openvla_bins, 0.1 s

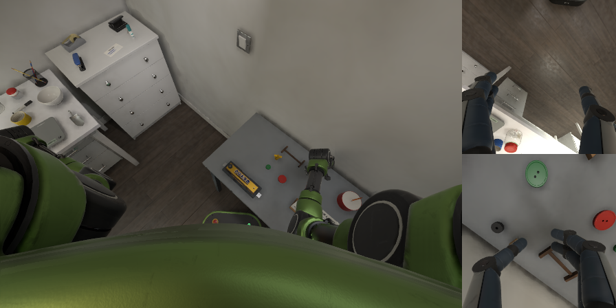R 446 90 994, -1 39 92, -99 14 -7, 37, tips 0 -28 145, 12 27 147, -12 26 146. L -721 99 790, 0 39 92, -8 92 -39, 126, tips 0 75 145, 12 -74 147, -12 -74 147. Base. Camera 1029, 0 -39 -92

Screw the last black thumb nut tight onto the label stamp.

145 131 134 127 126 126 76 128 128 128 128 128 128 128 128 128 128 128 128 128 128 128 255 128 128 128 128 128 128 128 128 128 128 128 128
